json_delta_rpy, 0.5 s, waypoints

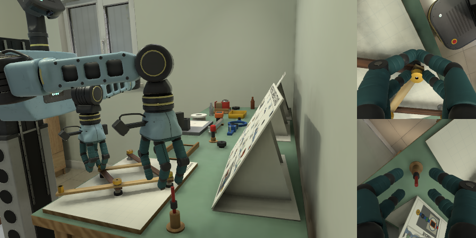R 599 -374 114, 0 0 -100, -70 71 0, 35, tips 19 -26 131, 19 26 131, -19 26 131, -19 -27 131. L 322 -172 43, -1 -2 -100, -80 60 0, 0, tips 18 5 129, 19 -5 130, -19 -15 130, -19 16 130. Base. Camera 743 -838 326, -22 96 -20, 98 21 -5

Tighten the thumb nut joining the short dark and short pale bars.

{"right": {"position": {"x": 0.3, "y": 0.2, "z": -0.1}, "rotation": {"roll": -0.1, "pitch": 0.0, "yaw": 0.0}, "index": {"index_x": 0.0, "index_y": 0.0, "index_z": -0.1}, "middle": {"middle_x": 0.0, "middle_y": 0.1, "middle_z": -0.1}, "ring": {"ring_x": 0.0, "ring_y": 0.0, "ring_z": -0.1}}, "left": {"position": {"x": -0.1, "y": 4.1, "z": -0.3}, "rotation": {"roll": 0.0, "pitch": -0.2, "yaw": -8.2}, "thumb": {"thumb_x": 0.0, "thumb_y": -17.5, "thumb_z": -10.4}, "index": {"index_x": 0.0, "index_y": 27.1, "index_z": -18.4}, "middle": {"middle_x": 0.0, "middle_y": 29.4, "middle_z": -16.6}, "ring": {"ring_x": 0.0, "ring_y": -30.3, "ring_z": -16.8}}}
